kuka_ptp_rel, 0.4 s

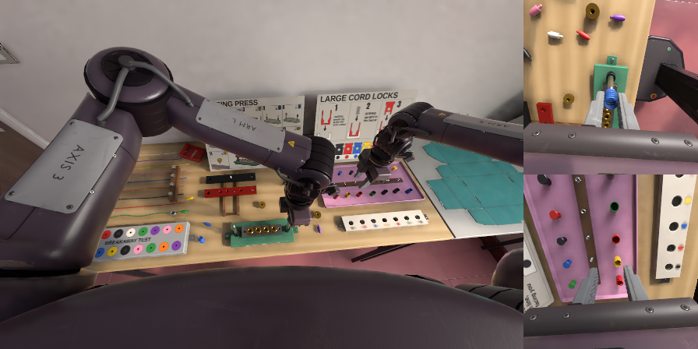R joints 100 62 -123 91 -66 4 26, 475 -385 109, 0 0 -100, -100 -5 0, 37. L joints 101 -8 -109 100 -68 7 111, 325 -103 152, 0 0 -100, -100 -6 0, 19. Torso joints 792. Base. Head -2 56. Camera 127 -5 690, 55 -1 -83, -3 -100 0

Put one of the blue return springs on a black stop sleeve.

L: PTP_REL {A1 -0.93, A2 -0.25, A3 -0.92, A4 -0.51, A5 0.61, A6 -0.85, A7 -0.31}
L: GRIP(0.5)
